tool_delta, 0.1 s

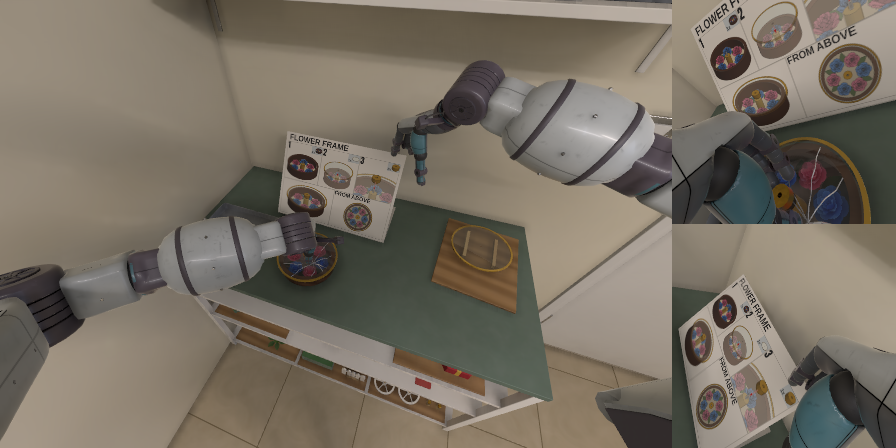R 191 419 605, 0 100 0, -35 0 94, 83, tips 21 -14 152, 22 125 154, 8 54 93. L -87 668 495, -2 100 0, 13 0 -99, 35, tips 21 -30 153, 34 -86 155, 9 -86 154. Base. Head -9 48. Camera 732, 0 74 67, 100 0 0

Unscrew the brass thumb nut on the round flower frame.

R500500501500500500500t500500500i500504498m500500500 L497501499500502551499t500500500i500500500m500500501 B500500500
